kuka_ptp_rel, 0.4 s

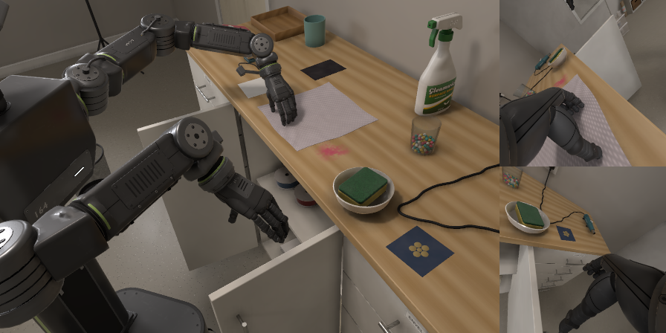R joints 102 16 -96 97 -115 81 -97, 548 25 1015, 0 0 -100, 100 0 0, 81, tips 13 -10 103, 18 89 104, 3 90 105, -11 90 102, -24 88 86. L joints 65 93 -80 79 132 -60 -74, 414 540 892, 1 0 -100, -71 71 -1, 68, tips 11 1 104, 18 -80 105, 3 -80 105, -10 -80 102, -23 -78 91. Torso joints 681. Camera 773 -417 1562, -35 69 -64, 93 35 -13

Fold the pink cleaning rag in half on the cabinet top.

R: PTP_REL {A1 0.00, A2 -0.04, A3 0.00, A4 -0.06, A5 0.01, A6 -0.01, A7 -0.02}
L: PTP_REL {A1 -0.67, A2 2.24, A3 -0.57, A4 4.04, A5 0.31, A6 2.99, A7 1.81}
L: GRIP(67.8)
L: SET_thumb({thumb_x 0.4, thumb_y -0.3, thumb_z 0.9})
L: SET_middle({middle_x 0.7, middle_y 0.3, middle_z 1.2})
